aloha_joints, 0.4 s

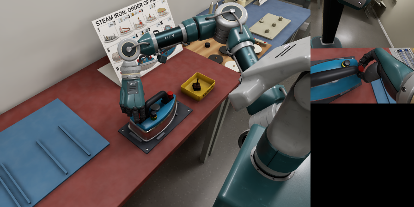R joints 117 42 -118 98 -34 76 91, 443 -87 104, 0 0 -100, -64 77 0, 12, tips 15 29 124, 24 57 125, 6 57 125, -10 41 57, -21 40 52. Torso joints 561. Base. Camera 113 308 707, 38 -57 -72, -83 -56 0
[2.048, 0.739, -2.055, 1.712, -0.588, 1.325, 1.585, 0.13, 0.015, 0.029, 0.124, 0.024, 0.057, 0.125, 0.006, 0.057, 0.125, -0.010, 0.041, 0.057, -0.021, 0.040, 0.052, 0.561, 0.000, 0.000, 0.000]

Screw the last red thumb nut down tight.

[2.068, 0.773, -2.071, 1.749, -0.594, 1.252, 1.680, 0.14, 0.015, 0.028, 0.124, 0.024, 0.058, 0.125, 0.006, 0.058, 0.125, -0.010, 0.043, 0.056, -0.021, 0.041, 0.051, 0.561, 0.000, 0.000, 0.000]
